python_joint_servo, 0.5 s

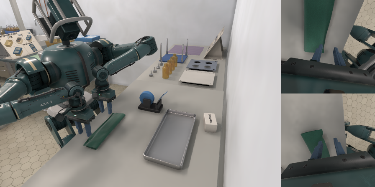R joints 89 53 -90 132 89 -90 -26, 328 -174 919, 0 0 -100, -97 -26 0, 37. L joints 104 13 -102 122 -83 75 33, 281 -6 923, 0 -1 -100, -96 -27 0, 36. Torso joints 356. Base. Camera 933 -485 1440, -57 67 -48, 77 63 -5
right.servo_j([1.548, 0.931, -1.562, 2.310, 1.555, -1.570, -0.457])
right.gripper.move(0.037)
left.servo_j([1.819, 0.224, -1.774, 2.137, -1.442, 1.314, 0.571])
left.gripper.move(0.036)
torso.move(0.356)
base.move(0.000, 0.000, 0.000)

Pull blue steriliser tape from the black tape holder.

right.servo_j([1.575, 0.842, -1.533, 2.234, 1.600, -1.598, -0.444])
right.gripper.move(0.054)
left.servo_j([1.858, 0.419, -1.682, 2.057, -1.246, 1.434, 0.298])
left.gripper.move(0.031)
